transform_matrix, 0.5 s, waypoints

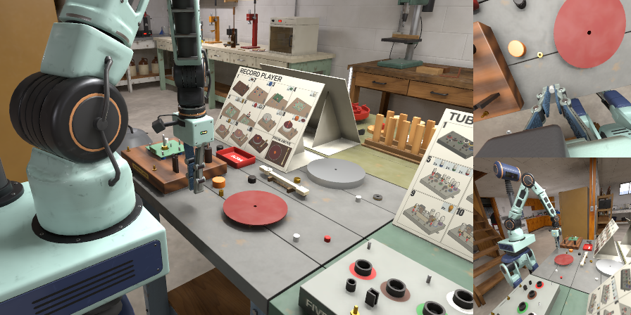R 333 213 68, 0 0 -100, 1 -100 0, 13. Base. Camera -65 -474 487, 56 73 -40, 79 -61 0
matrix: 1.000 0.012 0.002 0.333 0.012 -1.000 0.000 0.213 0.002 0.000 -1.000 0.068; gripper: 0.013
base: 0.000 0.000 0.000

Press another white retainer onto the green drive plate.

matrix: 0.984 0.177 -0.001 0.343 0.177 -0.984 -0.001 0.305 -0.001 0.001 -1.000 0.129; gripper: 0.000
base: 0.000 0.000 -0.001
